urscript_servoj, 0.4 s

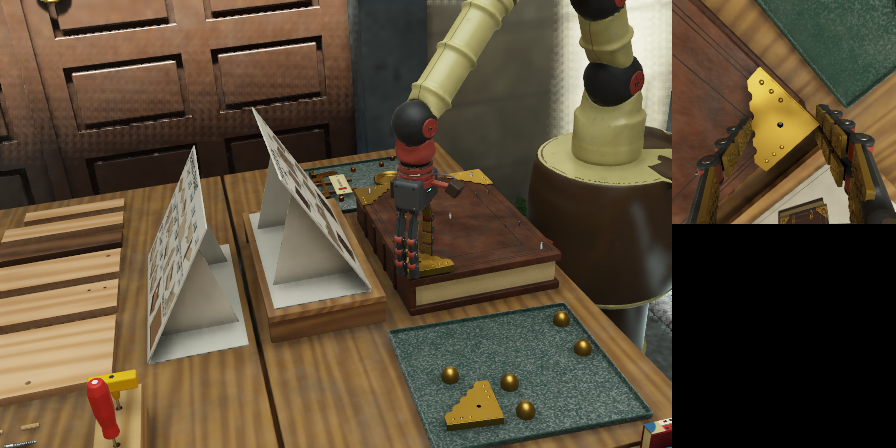R joints -14 23 27 82 0 48 69, 639 151 977, 0 0 -100, 83 56 0, 75. Torso joints 255. Base. Camera 1263 1250 1720, -34 -82 -46, -91 42 -7
servoj([-0.2422, 0.3971, 0.4768, 1.4290, -0.0001, 0.8311, 1.2129])
rq_move(110)
set_torso([0.255])
set_base([0.000, 0.000, 0.0000])

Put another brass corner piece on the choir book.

servoj([-0.2403, 0.4012, 0.4773, 1.4262, 0.0000, 0.8289, 1.2110])
rq_move(122)
set_base([0.000, 0.000, 0.0001])
